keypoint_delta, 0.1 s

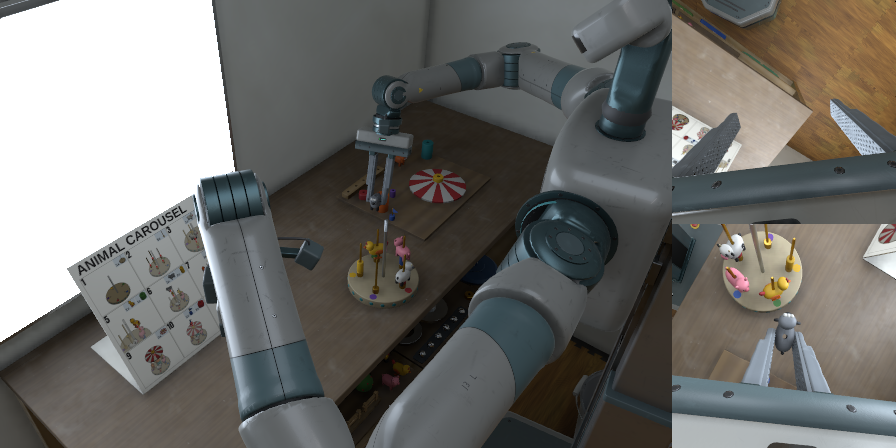R 94 910 1209, -11 94 -32, -95 0 32, 25. L -117 664 526, 0 100 0, 6 0 -100, 128. Base. Camera 1818, 0 63 77, 100 1 0

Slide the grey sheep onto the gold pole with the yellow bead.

R473484431502500505517500490 L500500500 B500500500
